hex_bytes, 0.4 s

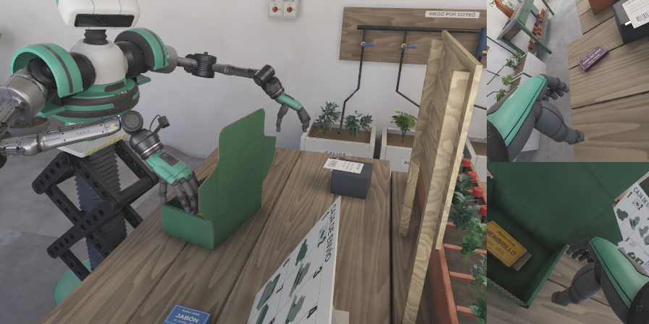R -152 503 889, 0 100 0, 92 0 -38, 79, tips 15 0 124, 21 94 126, 4 94 125, -13 94 121, -28 94 107. L 180 519 1474, 1 100 0, -100 1 0, 81, tips 15 1 124, 21 -95 126, 4 -95 125, -12 -95 122, -27 -93 108. Base. Camera 1406, 0 41 91, 100 0 0

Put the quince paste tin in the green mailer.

5D9B208318088046832D2800800800800800800800800800800800800800800800800800800800800800274800800800800800800800800800800800800800800800800800800
